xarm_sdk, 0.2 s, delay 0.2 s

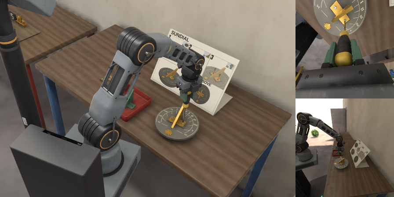R 460 -197 1064, 0 0 -100, 78 -62 0, 29. Base. Camera -570 -413 1982, 69 27 -67, 39 -92 3
arm.set_servo_cartesian([460.2, -197.2, 1063.5, -179.9, -0.1, 51.7])
arm.set_gripper_position(261)
base.move(0.0, 0.0, 0.0)

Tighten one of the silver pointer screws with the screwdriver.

arm.set_servo_cartesian([462.8, -198.2, 1063.6, -180.2, 0.0, 107.5])
arm.set_gripper_position(0)
